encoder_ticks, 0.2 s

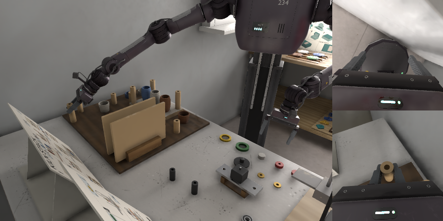R joints 38 61 -56 35 -13 -8 94, 550 -775 781, 57 -52 -64, -68 -74 0, 27. L joints -42 32 -27 124 -4 -56 49, 213 115 681, 22 -19 -96, 5 -98 20, 110. Torso joints 709. Base. Camera 1228 82 1322, -78 -40 -49, -45 89 -1
2479,2743,1414,2450,1895,1955,3119,27,1570,2410,1742,3458,1998,1408,2606,110,709,0,0,2048

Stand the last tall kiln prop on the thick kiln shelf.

2471,2765,1422,2484,1886,1942,3128,20,1570,2410,1741,3458,2000,1409,2606,110,709,0,0,2048
